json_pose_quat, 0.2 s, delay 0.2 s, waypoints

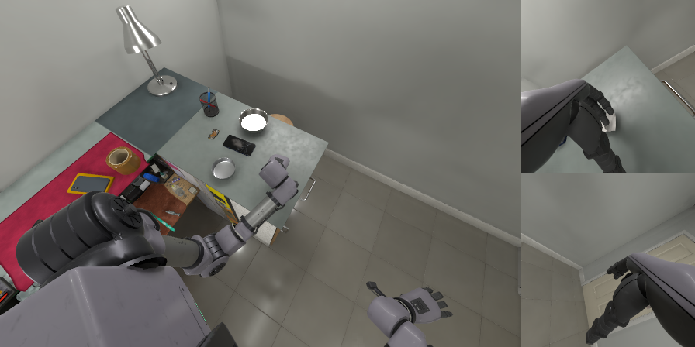R 534 -364 217, 26 -48 -84, 89 -21 40, 96, tips 15 -12 123, 26 105 124, 5 106 125, -16 106 122, -40 102 103. L 492 272 239, -1 3 -100, -87 -50 0, 71, tips 7 24 117, 22 -68 125, 5 -55 125, -11 -40 66, -27 -38 59. Base. Camera 199 48 967, 28 34 -90, 78 -63 0
{"right": {"position": [0.534, -0.364, 0.217], "rotation": [0.285, 0.776, 0.561, -0.038], "gripper": 0.096, "thumb": [0.015, -0.012, 0.123], "index": [0.026, 0.105, 0.124], "middle": [0.005, 0.106, 0.125], "ring": [-0.016, 0.106, 0.122], "little": [-0.040, 0.102, 0.103]}, "left": {"position": [0.492, 0.272, 0.239], "rotation": [0.009, -0.865, 0.502, 0.011], "gripper": 0.071, "thumb": [0.007, 0.024, 0.117], "index": [0.022, -0.068, 0.125], "middle": [0.005, -0.055, 0.125], "ring": [-0.011, -0.040, 0.066], "little": [-0.027, -0.038, 0.059]}, "base": [0.000, 0.000, 0.000]}

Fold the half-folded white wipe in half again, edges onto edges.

{"right": {"position": [0.534, -0.365, 0.217], "rotation": [0.281, 0.778, 0.560, -0.035]}, "left": {"position": [0.491, 0.277, 0.225], "rotation": [-0.001, -0.865, 0.502, 0.000], "gripper": 0.070, "thumb": [0.007, 0.025, 0.117], "index": [0.023, -0.068, 0.125], "middle": [0.005, -0.054, 0.125]}}
